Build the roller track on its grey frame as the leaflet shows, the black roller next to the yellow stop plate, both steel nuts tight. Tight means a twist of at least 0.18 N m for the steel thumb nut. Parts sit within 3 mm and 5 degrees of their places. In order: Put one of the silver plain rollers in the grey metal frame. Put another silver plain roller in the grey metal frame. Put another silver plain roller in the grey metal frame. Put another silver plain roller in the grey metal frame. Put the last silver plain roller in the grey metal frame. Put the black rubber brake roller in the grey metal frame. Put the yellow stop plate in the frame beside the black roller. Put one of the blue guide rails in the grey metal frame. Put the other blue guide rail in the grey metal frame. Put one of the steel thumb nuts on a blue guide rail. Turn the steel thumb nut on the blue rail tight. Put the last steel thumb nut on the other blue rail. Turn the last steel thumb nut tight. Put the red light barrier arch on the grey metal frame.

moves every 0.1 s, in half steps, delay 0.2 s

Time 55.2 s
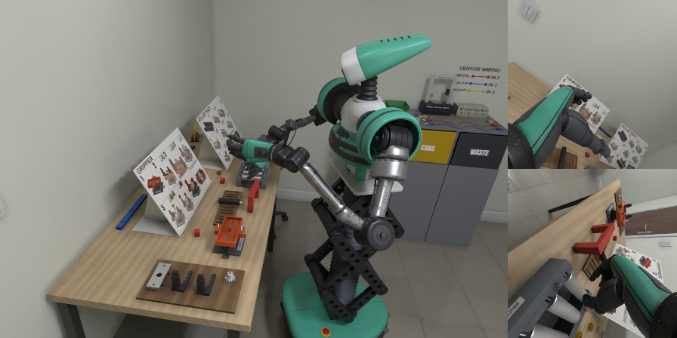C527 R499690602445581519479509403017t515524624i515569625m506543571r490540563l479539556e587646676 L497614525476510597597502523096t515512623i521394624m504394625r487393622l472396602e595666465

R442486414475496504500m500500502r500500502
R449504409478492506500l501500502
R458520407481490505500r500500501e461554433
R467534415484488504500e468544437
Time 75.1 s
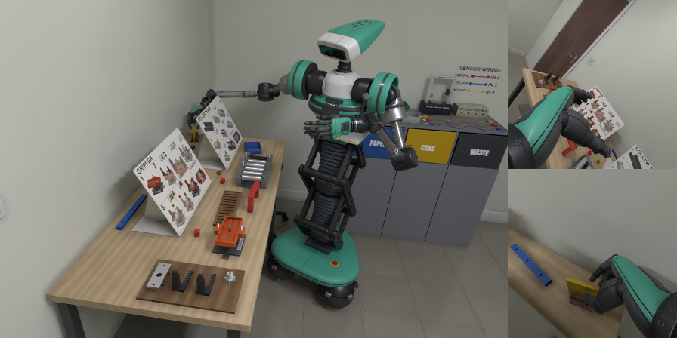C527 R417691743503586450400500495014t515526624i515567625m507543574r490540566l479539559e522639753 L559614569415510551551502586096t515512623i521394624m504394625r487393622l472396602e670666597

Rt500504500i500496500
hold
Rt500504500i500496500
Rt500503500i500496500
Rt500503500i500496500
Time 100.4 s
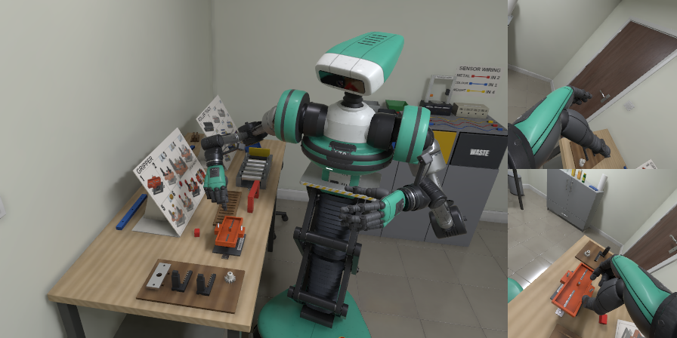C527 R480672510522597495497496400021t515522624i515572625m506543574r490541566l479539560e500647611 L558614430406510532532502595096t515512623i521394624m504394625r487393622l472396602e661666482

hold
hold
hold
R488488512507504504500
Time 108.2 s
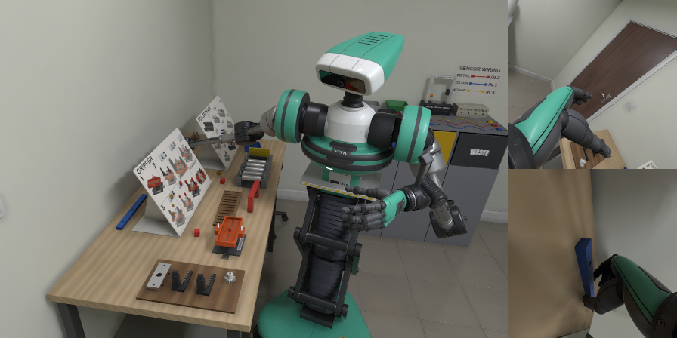C527 R409707681522562575404500529014t514527624i515569626m506543574r490541566l479539560e495645609 L559614431406510532532502595096t515512623i521394624m504394625r487393622l472396602e661666482

Rt502517495i503481494
Rt502514496i503485496m500500497r500500497l501501497
Rm500500497r500500497l501501497
Rm500500497r500500497
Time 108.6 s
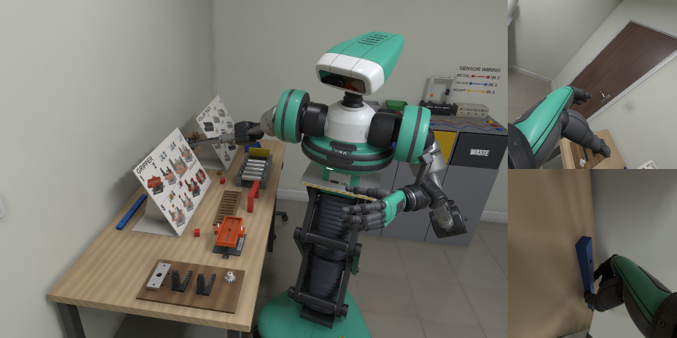C527 R409707681523562575404500529007t515532623i515564625m506543571r490540563l479539557e494645609 L559614431406510532532502595096t515512623i521394624m504394625r487393622l472396602e661666482

Rt501513496i502485495m500500497r500500497l500500498
Rm500500497r500500497l500500498
hold
R503496499499502497500m500500497r500501497l500501498
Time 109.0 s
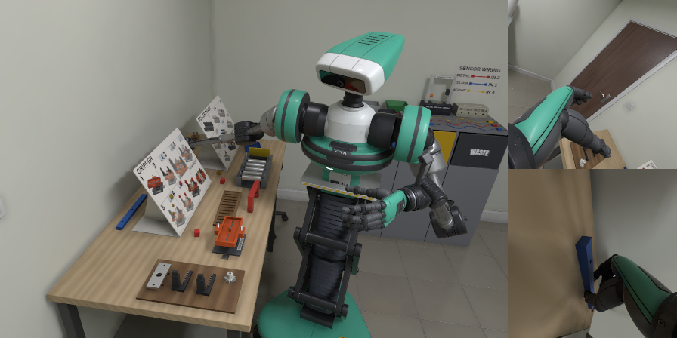C527 R409707681522562575404500529007t515532623i515563625m506543567r490540560l479540554e494645609 L559614431406510532532502595096t515512623i521394624m504394625r487393622l472396602e661666482

R504482500499504497500
R503460502497508493500t501511497i502487496m500501498
R504440500493514489500t501506499i501492498m500501498r499501499l500501499
R505422496490520482500t501505499i501493498
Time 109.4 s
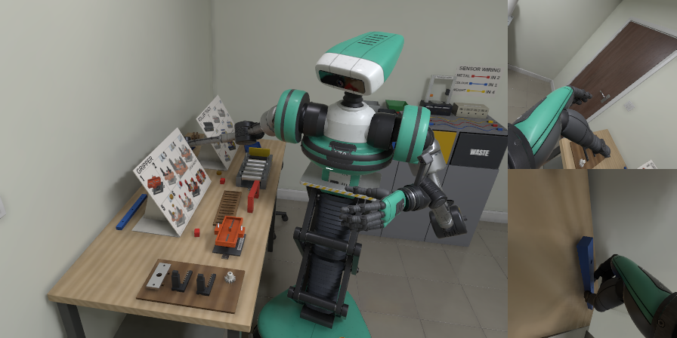C527 R410704681526562574405502532007t515531623i515563625m506544564r491541557l479541552e495644610 L558614431406510532532502595096t515512623i521394624m504394625r487393622l472396602e661666482

R507414492487526478500t501508498i501492498m500501499r499501499
R507406488483526478500t501510497i502490497r500501499
R509400485479524481500t501512497i502489497
R510394480479520485500t501514496i502487496
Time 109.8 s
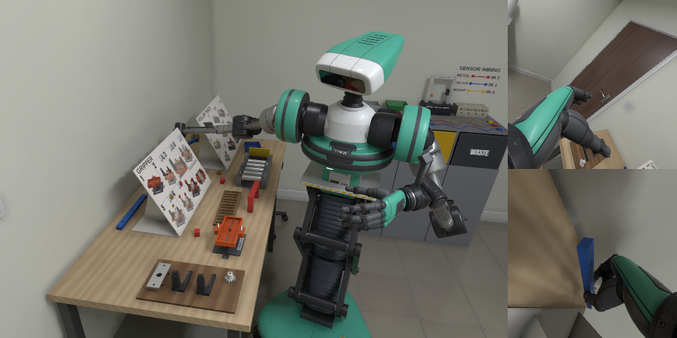C527 R412688680544564563412517545008t515531624i515563625m506545562r490542556l478541551e490637611 L559614431406510532532502595096t515512623i521394624m504394625r487393622l472396602e661666482

R510388476479514488500t501515495i502485495
R505386468481506493500e491472504
R501386463483496497500e497490501
R496392456490486501500t501514496i503484495e507504504
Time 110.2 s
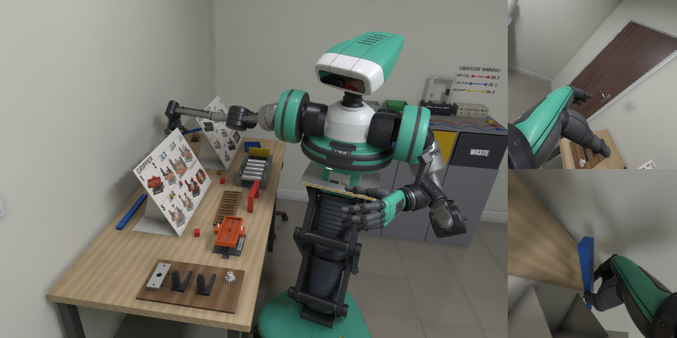C527 R414667675555568549418531549007t515532623i515563625m506545562r490543556l478541551e487628612 L558614431406510532532502595096t515512623i521394624m504394625r487393622l472396602e661666482

R493394449497478505500
R493400438504472509500
R494408429507468511500
R497416419513468513500
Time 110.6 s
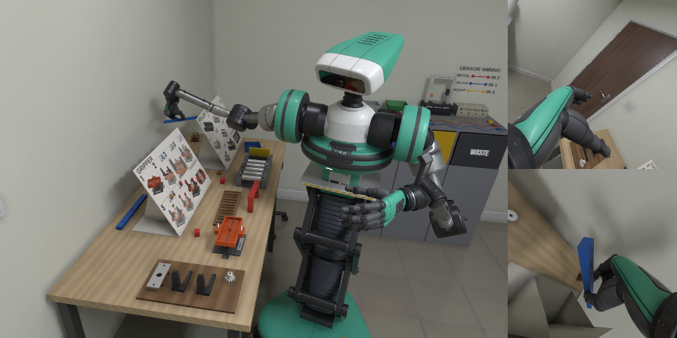C527 R412646665545572554411529536008t515531624i516562625m506545562r490543556l478541551e490630614 L558614431406510532532502595096t515512623i521394624m504394625r487393622l472396602e661666482

R500424409516468512500
R506434401518472513500
R512442398518476513500e523514509
R518448396516478516500e521512508
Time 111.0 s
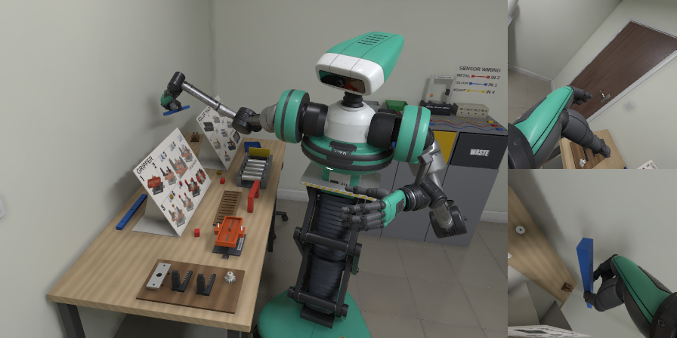C527 R412631648525568569403518517008t515531624i516562625m506545563r490543556l478541551e495634616 L558614431406510532532502595096t515512623i521394624m504394625r487393622l472396602e661666482

R520454396512480519500e519516504
R520462407509482520500e513514501
R518474427507486516500
R512484453504490509500
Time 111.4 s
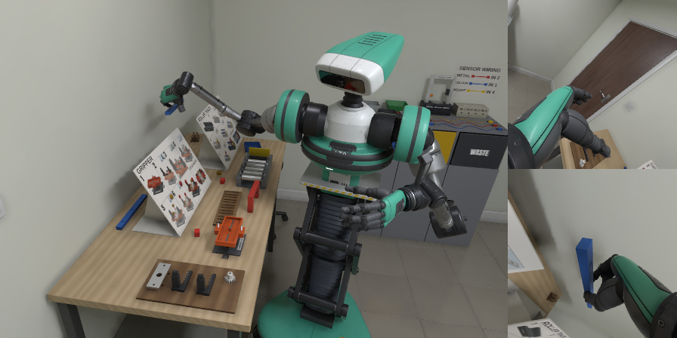C527 R415622628506563577400504504008t515531624i516562625m506545562r490543556l478541551e499637617 L559614431406510532532502595096t515512623i521394624m504394625r487393622l472396602e661666482

R506492478
R501498494
hold
hold
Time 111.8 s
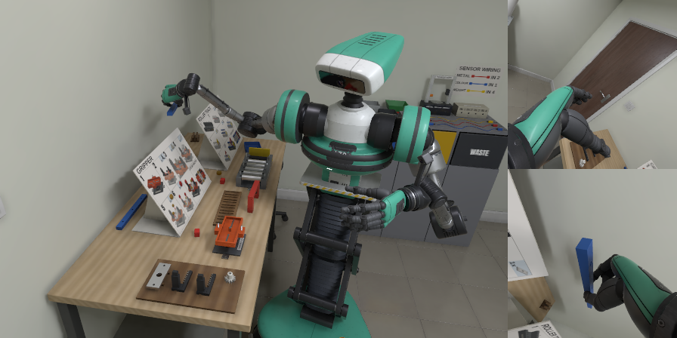C527 R417619622500562579400500500008t515531624i516562625m506545563r490543556l478541551e500638617 L558614431406510532532502595096t515512623i521394624m504394625r487393622l472396602e661666482

hold
B502505494
B506512483
Rt502516495i501486495 B511522469
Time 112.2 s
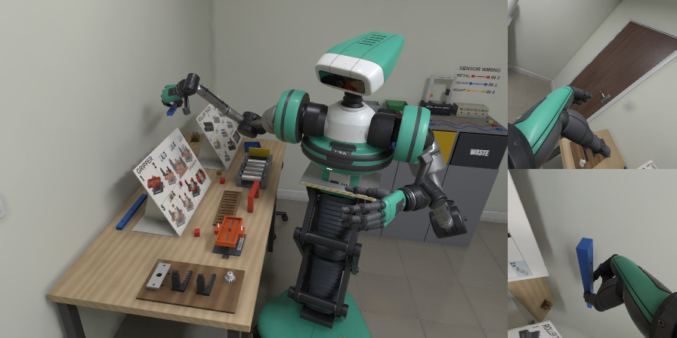C527 R417620622500562578400500500008t515531624i516562625m506545562r490543556l478541551e500638617 L558614431406510532532502595096t515512623i521394624m504394625r487393622l472396602e661666481

B515530457
B520539446
B524546436
B527551428
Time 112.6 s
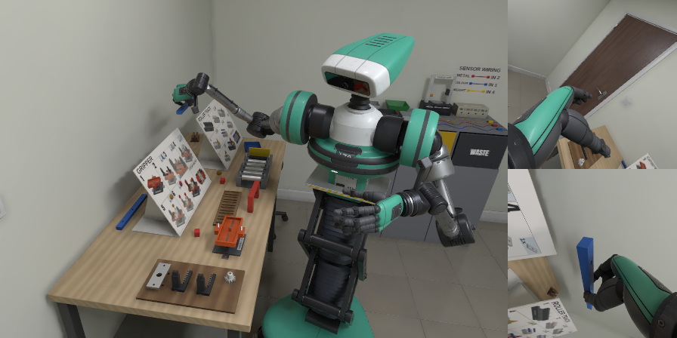C527 R435620631509562578401500511008t515531624i515562625m507545562r490543556l478541551e517638616 L554614425410510542543502590096t515512623i521394624m504394625r487393622l472396602e662666464

B530555421
B532557417
B533559415
B532559416
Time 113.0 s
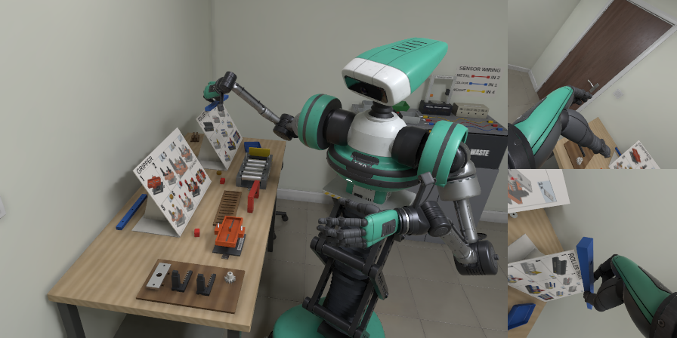C527 R471620642525562574405500532008t515531624i515562625m507545562r490543556l478541551e548638610 L544614415421510560561502579096t515512623i521394624m504394625r487393622l472396602e657666430

B531557419
B529553424
B526549431
B522543440
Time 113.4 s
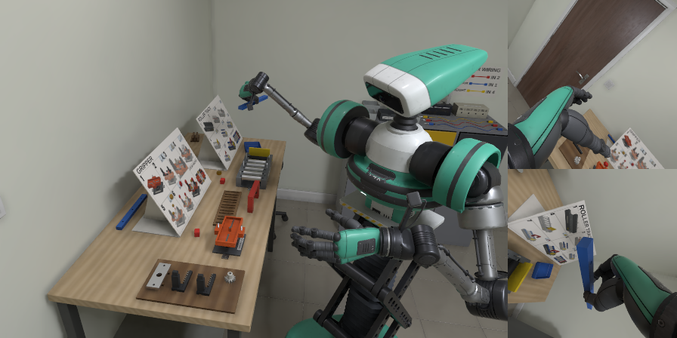C527 R511619643541562567415500552008t515531624i515562625m507545562r490543556l478541551e579638596 L532614406436510576577502564096t515512623i521394624m504394625r487393622l472396602e645666396

B518535450
B514527462
B509518475
B504509488
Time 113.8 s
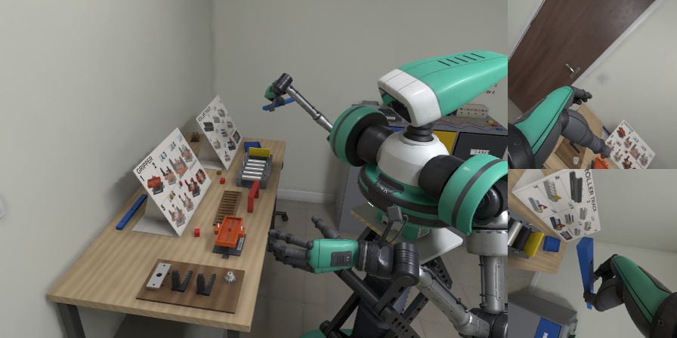C527 R536619640550562560423500564008t515531624i515562625m507545562r490543556l478541551e597638584 L522614402448510585585502552096t515512623i521394624m504394625r487393622l472396602e634666376

hold
hold
hold
hold
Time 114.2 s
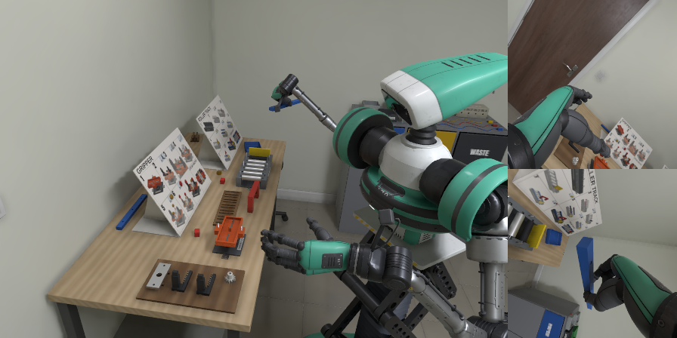C527 R540620640551562559425500566008t515531624i515562625m507545562r490543556l478541551e599638581 L521614403450510586587502550096t515512623i521394624m504394625r487393622l472396602e632666373

hold
R492520493500494500500
R485548494500486500500
R476580490498476499500
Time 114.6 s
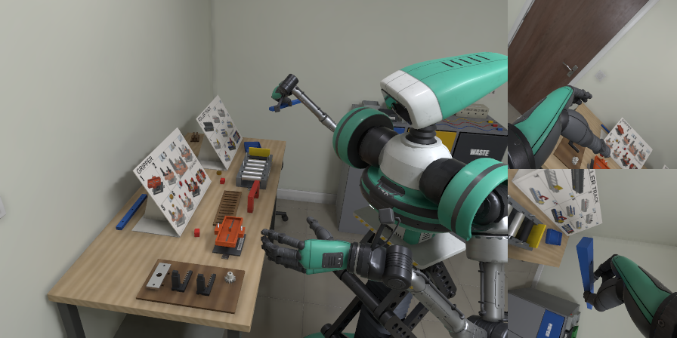C527 R539620639551562560424500565008t515531624i515562625m507545562r490543556l478541551e600639581 L521614402450510586586502550096t515512623i521394624m504394625r487393622l472396602e632666374

R469598486498470499500
R466610482498470499500e546538462
R465612481500470500500e544532461
R463614480500470500500e540528464
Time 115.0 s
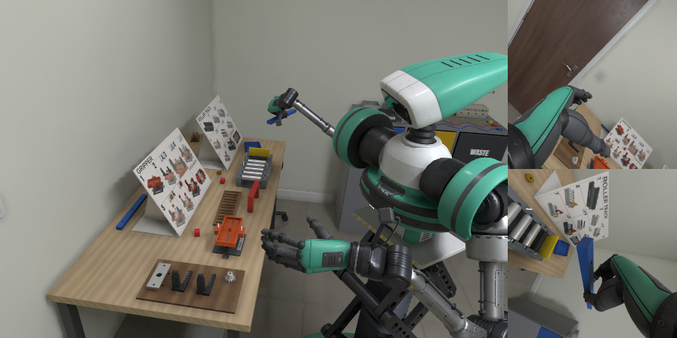C527 R533639637540562567413501550008t515531624i515562625m507545562r490543556l478541551e607646575 L521614403450510586586502550096t515512623i521394624m504394625r487393622l472396602e632666374

R464614478500470500500t500516495
R466614480500472500500
R468612479502474501500
R472606481503476499500
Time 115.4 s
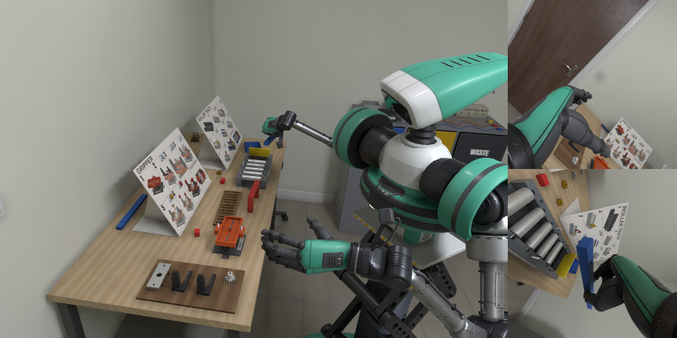C527 R526661633527562574405502532008t515531624i515562625m507545562r490543556l478541551e614652568 L521614403450510586586502550096t515512623i521394624m504394625r487393622l472396602e632666374

R478598482503478499500
R484576488503482499500
R491554492502486501500
R496528495502492501500
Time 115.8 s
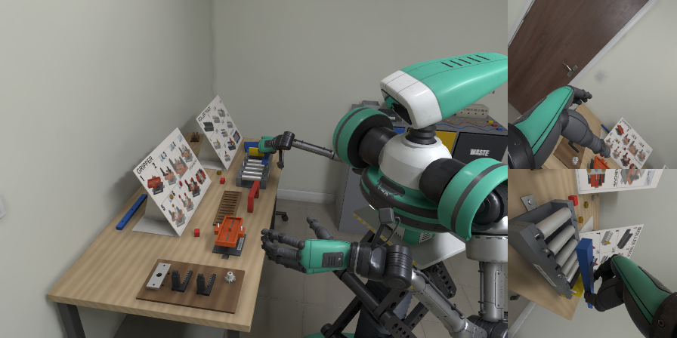C527 R520681630516560578402502518008t514531624i515563625m507545562r490543556l478541551e617656562 L521614403450510586586502550096t515512623i521394624m504394625r487393622l472396602e632666374

R499512497
R500502500
hold
hold
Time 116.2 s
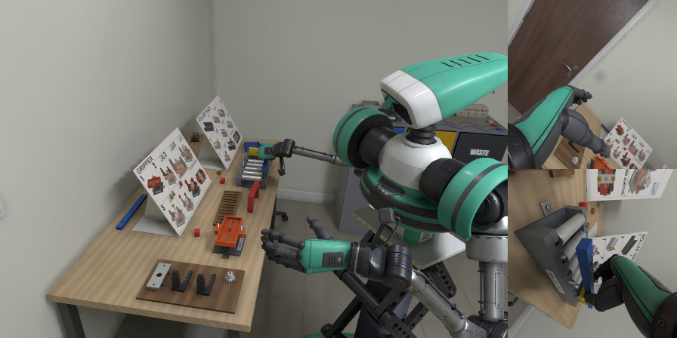C527 R520685630513559579401502515008t514531624i515563625m507545562r490543556l478541551e617657561 L521614403450510586586502550096t515512623i521394624m504394625r487393622l472396602e632666374

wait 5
R503500499499500502500
R503502499501500503500t503516495
R504504498500502504500
R502504497500502504500
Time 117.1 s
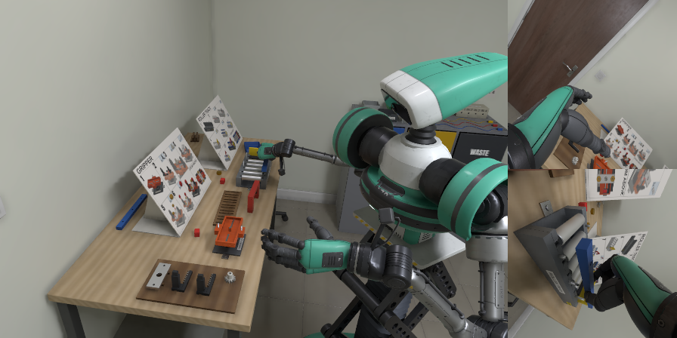C527 R520685630512560579401501515008t514531624i515563625m507545562r490543556l478541551e618657561 L521614403450510586586502550096t515512623i521394624m504394625r487393622l472396602e632666374

R504504498500502504500
hold
R501502498501500503500
hold
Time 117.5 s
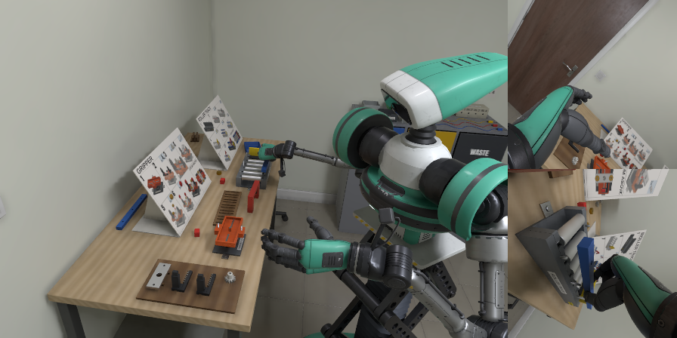C527 R521686629512560579401498516008t515531624i515562625m507545562r490543556l478541551e618658559 L521614403450510586586502550096t515512623i521394624m504394625r487393622l472396602e632666374

hold
hold
hold
R500500500
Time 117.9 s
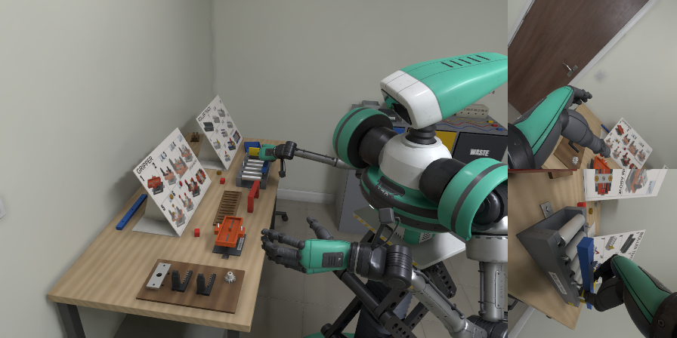C527 R520686629511560579401497516008t515531624i515562625m507545562r490543556l478541551e618658559 L521614403450510586586502550096t515512623i521394624m504394625r487393622l472396602e632666374

R500502500499500497500
R498504499499498495500
R498506499
R500510500499498497500
R500512500
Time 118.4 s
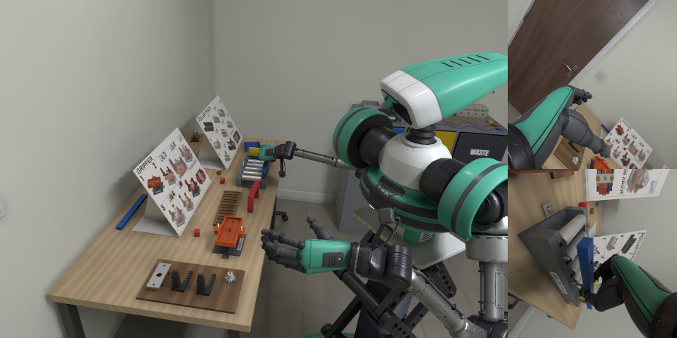C527 R520687629512560579401499515008t515531624i515562625m507545562r490543556l478541551e618658560 L521614403450510586586502550096t515512623i521394624m504394625r487393622l472396602e632666374

R500510500
R500506500t500516495
R500504500
hold
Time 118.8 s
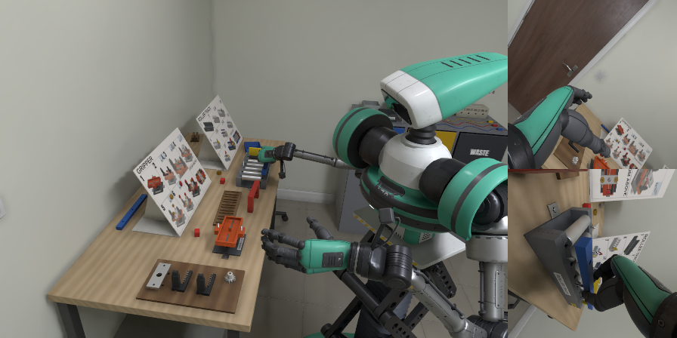C527 R520689629512560579401500515008t515531624i515562625m507545562r490543556l478541551e618658559 L521614403450510586586502550096t515512623i521394624m504394625r487393622l472396602e632666374

hold
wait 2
R500504500
R500512500
R501520498
